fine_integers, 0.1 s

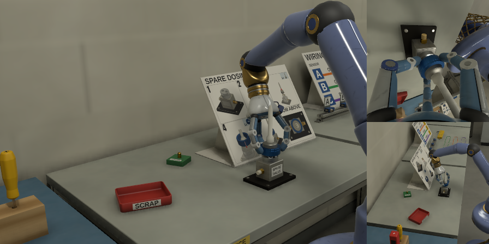R 388 -264 90, -30 31 -90, -62 65 44, 47, tips 0 -24 144, 31 17 146, -32 16 146. Camera 57 733 443, 50 -83 -25, -86 -51 -4
38759,-26447,8994,10880,-26961,-6186,4732,0,-2407,14390,3078,1656,14585,-3219,1603,14613

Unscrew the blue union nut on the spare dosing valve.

38954,-26435,9067,12492,-26153,-5916,3251,0,-1832,14196,906,968,13808,-719,1003,13813
